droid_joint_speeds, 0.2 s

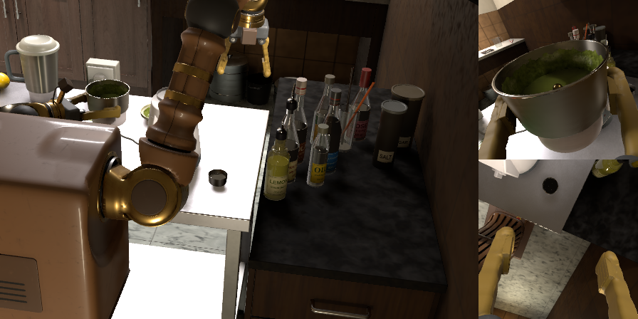R joints 156 11 -4 75 -6 -74 -17, 516 -337 1247, 10 4 -99, 17 -99 -2, 92. L joints 46 34 126 123 11 41 45, 523 6 1112, 75 -66 -7, -66 -75 0, 98. Torso joints 439. Camera -868 -455 1857, 85 7 -52, 12 -99 6

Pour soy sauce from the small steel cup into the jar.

[-0.04, 0.09, 0.06, 0.27, -0.01, 0.41, -0.13, 0.11, 0.37, -0.20, -0.06, -0.29, 0.26, 0.05, -0.07, 0.15, 0.002]
